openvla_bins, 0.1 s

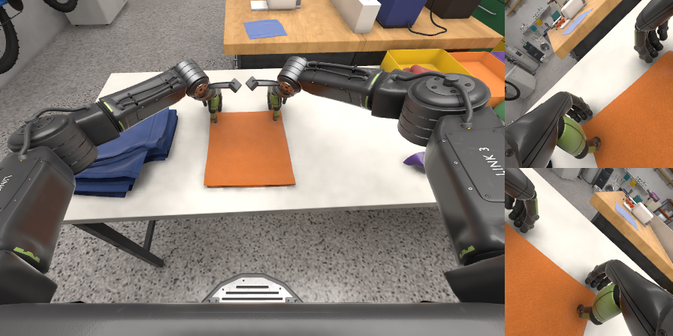R 72 -194 730, 0 58 82, -13 -81 57, 42, tips 15 19 125, 21 75 126, 4 75 125, -12 75 121, -27 77 109. L -122 -185 724, 0 57 82, -8 82 -57, 42, tips 15 -18 124, 21 -75 125, 4 -75 125, -12 -76 122, -28 -78 110. Base. Head 0 55. Camera 508, 0 -57 -82

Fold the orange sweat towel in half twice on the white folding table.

128 129 127 128 128 128 88 127 128 129 128 126 129 128 126 129 128 130 128 128 130 128 128 129 127 128 128 128 95 128 127 128 128 130 128 128 131 128 128 127 128 128 126 128 128 128 128 128 128
